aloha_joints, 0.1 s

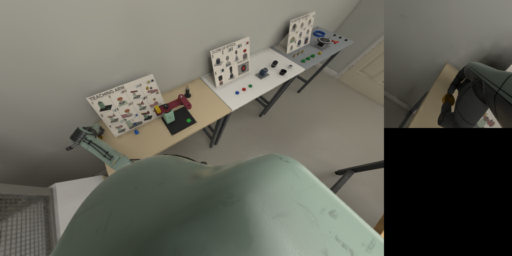R joints -25 31 70 -17 -67 29, 735 263 49, 1 0 -100, 100 -3 1, 11, tips 23 34 129, 23 76 131, 8 53 77, -14 51 67. Torso joints 726. Base. Head -34 60. Camera 85 -37 830, 41 -28 -87, -56 -83 0
[-0.437, 0.540, 1.214, -0.302, -1.167, 0.503, 0.10, 0.023, 0.034, 0.129, 0.023, 0.076, 0.131, 0.008, 0.053, 0.077, -0.014, 0.051, 0.067, 0.726, 0.000, 0.000, 0.000, -0.595, 1.049]

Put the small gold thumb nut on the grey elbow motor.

[-0.446, 0.462, 1.419, -0.280, -1.298, 0.453, 0.00, 0.022, 0.040, 0.126, 0.025, 0.068, 0.127, 0.008, 0.053, 0.077, -0.014, 0.051, 0.067, 0.726, 0.000, 0.000, 0.000, -0.592, 1.049]
